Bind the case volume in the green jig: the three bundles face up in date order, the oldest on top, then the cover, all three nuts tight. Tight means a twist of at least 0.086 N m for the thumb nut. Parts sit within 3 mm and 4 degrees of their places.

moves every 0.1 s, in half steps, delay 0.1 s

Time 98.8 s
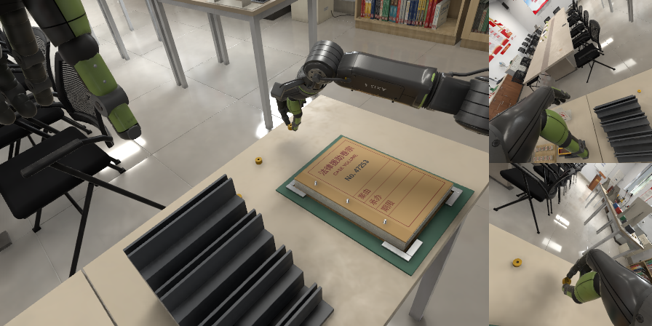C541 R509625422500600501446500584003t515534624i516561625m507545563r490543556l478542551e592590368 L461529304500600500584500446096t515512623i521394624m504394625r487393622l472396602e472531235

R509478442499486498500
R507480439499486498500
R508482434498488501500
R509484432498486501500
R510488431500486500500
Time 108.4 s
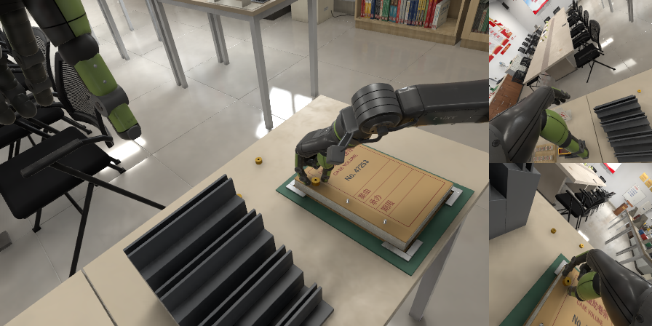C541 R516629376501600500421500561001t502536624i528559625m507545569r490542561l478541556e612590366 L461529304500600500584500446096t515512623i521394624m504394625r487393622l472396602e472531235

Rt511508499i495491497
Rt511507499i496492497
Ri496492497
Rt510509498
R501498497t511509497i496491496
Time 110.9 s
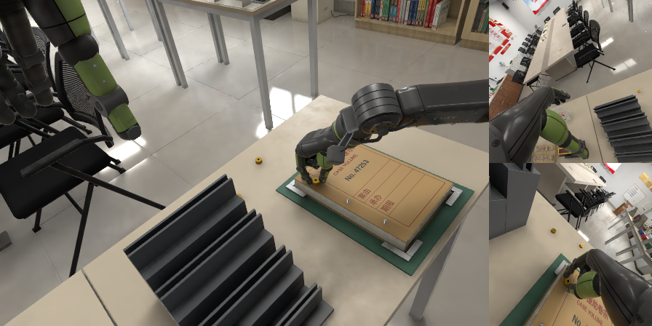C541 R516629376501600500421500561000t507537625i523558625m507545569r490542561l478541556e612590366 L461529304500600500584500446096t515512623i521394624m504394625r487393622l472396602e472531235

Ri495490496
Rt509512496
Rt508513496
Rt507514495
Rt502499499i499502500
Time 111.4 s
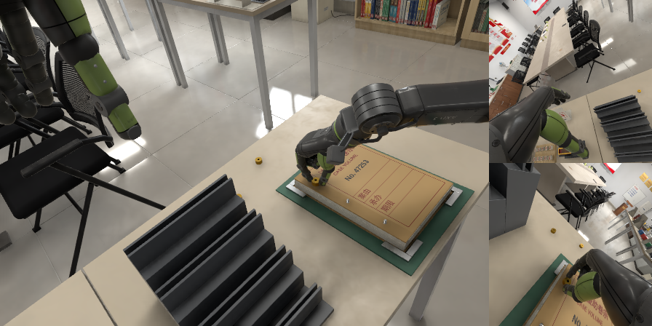C541 R516629376501600500421500561003t514534625i516560625m507545569r490542561l478541556e612590366 L461529304500600500584500446096t515512623i521394624m504394625r487393622l472396602e472531235

Rt502496500i499505500
Rt500496500
Rt495498500i504502500
Rt489501500i509499500
Rt487505500i512495500
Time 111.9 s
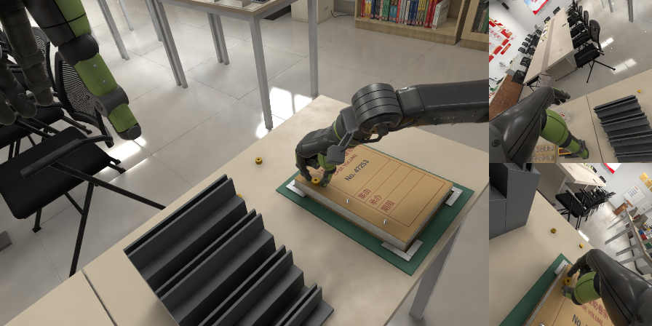C541 R516629376501600500421500561010t513530625i518565625m507545569r490542561l478541556e612590366 L461529304500600500584500446096t515512623i521394624m504394625r487393622l472396602e472531235

Rt491507499i509494499
Rt498509499i502492499
Rt506511499i496489498
Rt510512498i494488496
Rt511507499i495491497
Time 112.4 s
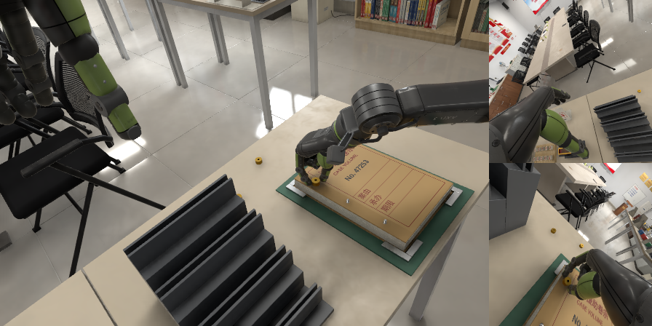C541 R516629376501600500421500561000t504539624i527557625m507545569r490542561l478541556e612590366 L461529304500600500584500446096t515512623i521394624m504394625r487393622l472396602e472531235

Ri496492497
Rt511507499
Rt511509497i496492496
Rt511510497i496491496
Rt511511496i495490495
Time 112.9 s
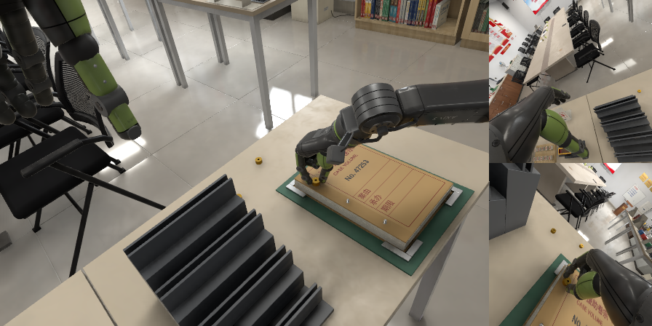C541 R516629376501600500421500561000t507536625i522559625m507545569r490542561l478541556e612590366 L461529304500600500584500446096t515512623i521394624m504394625r487393622l472396602e472531235

Rt511512496
Ri498488496
Ri500488496
Rt504499500i499501500
Rt502496500i499503500
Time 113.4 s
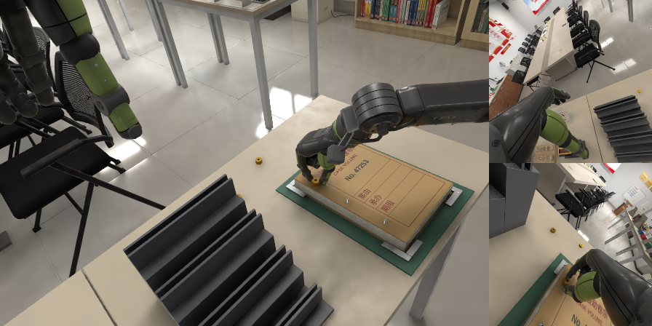C541 R517629376501600501421500561003t514534625i516561625m507545569r490542561l478541556e612590366 L462529305500600500584500446096t515512623i521394624m504394625r487393622l472396602e472531235

Rt501496500i499504500
Rt498497499i502503499
Rt492500499i507500499
Rt488504500i512496500
Rt488506500i511494500
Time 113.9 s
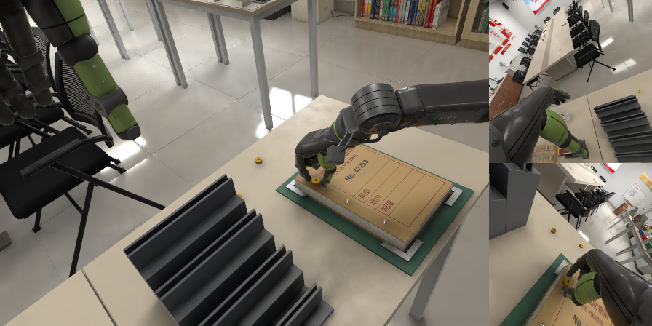C541 R516629376501600500421500561009t510530624i520564625m507545569r490542561l478541556e612590366 L461529304500600500584500446096t515512623i521394624m504394625r487393622l472396602e472531235

Rt495508500i505493500
Rt503510499i498491498
Rt509512498i494488497
Rt512508499i495491497
hold
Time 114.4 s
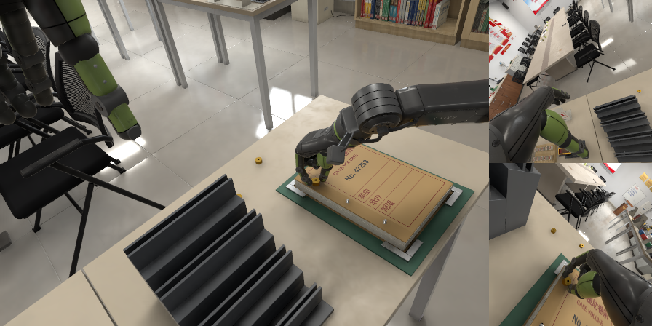C541 R516629376501600500421500561000t504539624i526556625m507545569r490542561l478541556e612590366 L461529304500600500584500446096t515512623i521394624m504394625r487393622l472396602e472531235

Ri496492497
Rt510509497
Ri496491496
Rt510511496i496490496
Ri496489496
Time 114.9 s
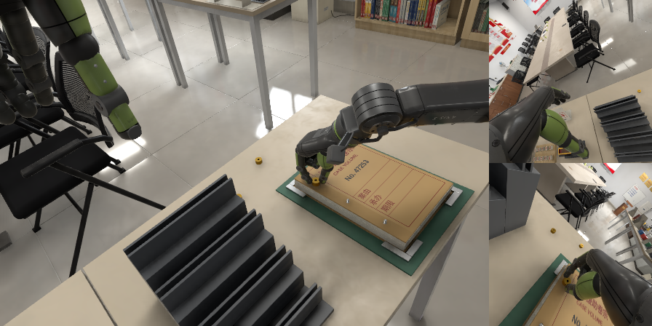C541 R516629376501600500421500561001t509536625i522559625m507545569r490542561l478541556e612590366 L461529304500600500584500446096t515512623i521394624m504394625r487393622l472396602e472531235

Rt509512496i496489496
Rt508513495
Rt503500499i498500499
Rt501498500i499503500
Rt501496500i499505500
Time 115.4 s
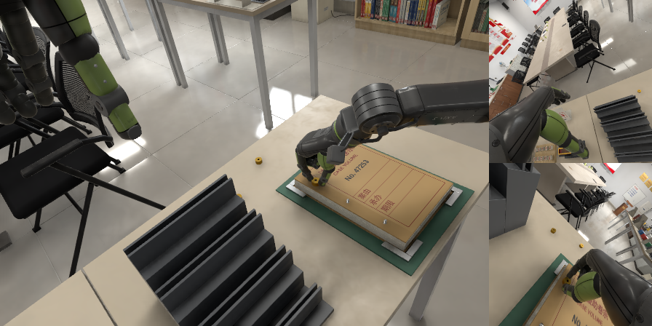C541 R516629376501600500421500561005t515533625i515561625m507545569r490542561l478541556e612590366 L461529304500600500584500446096t515512623i521394624m504394625r487393622l472396602e472531235

Rt499497500i500504500
Rt494498500i505501500
Rt489502500i511498500
Rt487506500i512494500
Rt492507499i508493499
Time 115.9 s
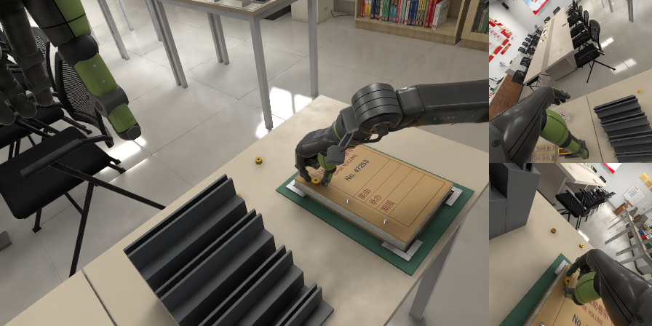C541 R516629376501600500421500561008t507531625i523564625m507545569r490542561l478541556e612590366 L461529304500600500584500446096t515512623i521394624m504394625r487393622l472396602e472531235

Rt500509499i501492498
Rt508511498i496489497
Rt510512498i494488496
Rt510507499i495492498
R501498497t510507499
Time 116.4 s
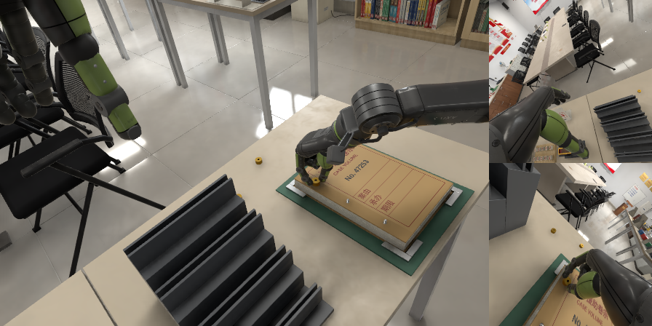C541 R516629376501600500421500561000t505539624i525556625m507545569r490542561l478541556e612590366 L461529304500600500584500446096t515512623i521394624m504394625r487393622l472396602e472531235

Rt511508498i496492497
Ri496492496
Rt511510497i496491496
Rt511511496i496490496
Ri496489496
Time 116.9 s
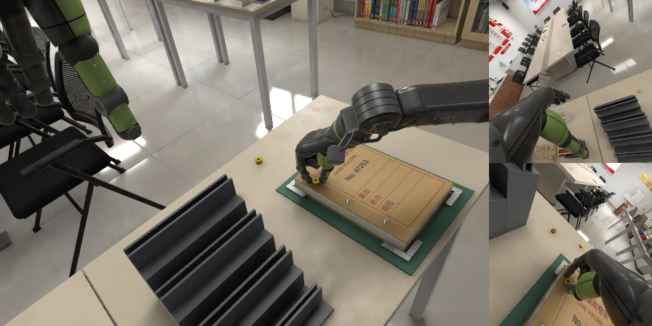C541 R516629376501600500421500561001t509536625i521559625m507545569r490542561l478541556e612590366 L461529304500600500584500446096t515512623i521394624m504394625r487393622l472396602e472531235

Rt510513496
hold
Rt503499500i499501500
Rt502496499i500504500
Rt501496499i500504499
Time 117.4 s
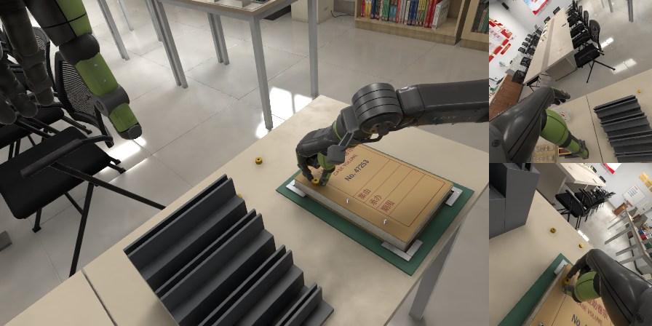C541 R517629376501600500421500561005t515533625i515562625m507545569r490542561l478541556e612590366 L462529304500600500584500446096t515512623i521394624m504394625r487393622l472396602e472531235

Rt497498499i504503499
Rt490501500i508499500
Rt487505500i511496500
Rt489506500i510494500
Rt497508500i504493500
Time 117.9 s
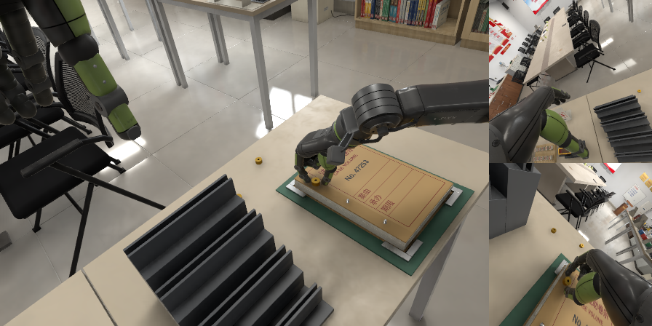C541 R516629376501600500421500561006t505533624i525562625m507545569r490542561l478541556e612590366 L461529304500600500584500446096t515512623i521394624m504394625r487393622l472396602e472531235

Rt505510499i498490498
Rt510512498i494487496
Rt511508499i494491497
hold
Rt511507499
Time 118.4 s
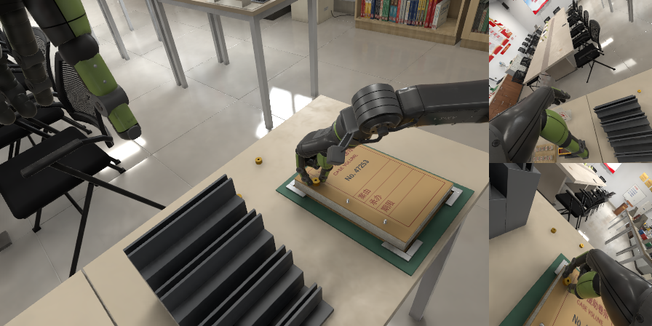C541 R516629376501600500421500561000t505538625i525557625m507545569r490542561l478541556e612590366 L461529304500600500584500446096t515512623i521394624m504394625r487393622l472396602e472531235

Rt510509497i496491496
Ri496490496
Rt509511496i496490496
Rt509512495i497489495
Ri497488495
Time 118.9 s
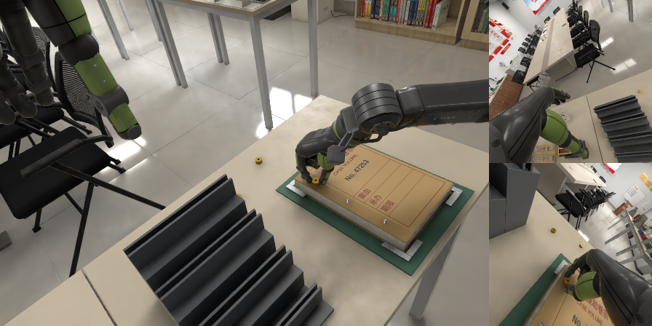C541 R516629376501600500421500561002t512535625i520560625m507545569r490542561l478541556e612590366 L461529304500600500584500446096t515512623i521394624m504394625r487393622l472396602e472531235

hold
Rt502500500i498500500
Rt501497500i500503500
Rt500495500i499505500
Rt498497500i501503500
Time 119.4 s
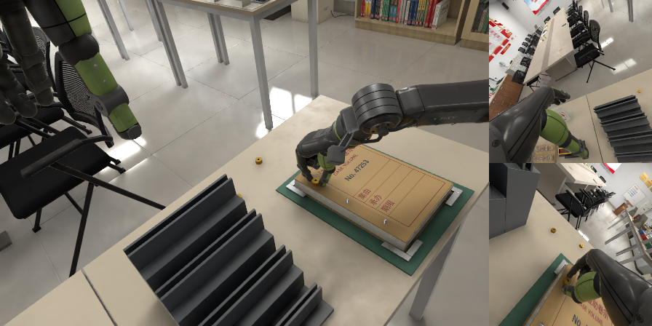C541 R517629376501600500421500561006t516532625i515563625m507545569r490542561l478541556e612590366 L461529304500600500584500446096t515512623i521394624m504394625r487393622l472396602e472531235

Rt492499500i506501500
Rt488503500i511497500
Rt488506500i512494500
Rt494508499i507493499
Rt502510499i500491498
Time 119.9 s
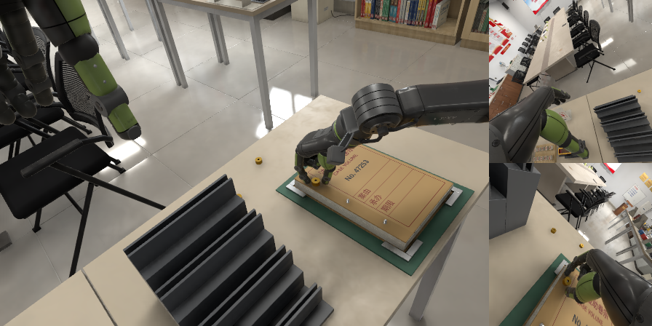C541 R516629376501600500421500561004t503533625i527561625m507545569r490542561l478541556e612590366 L461529304500600500584500446096t515512623i521394624m504394625r487393622l472396602e472531235

Rt508512498i494489497
Rt510511498i494488497
Rt510507499i495492498
Rt510507499
Rt511507498i496492496
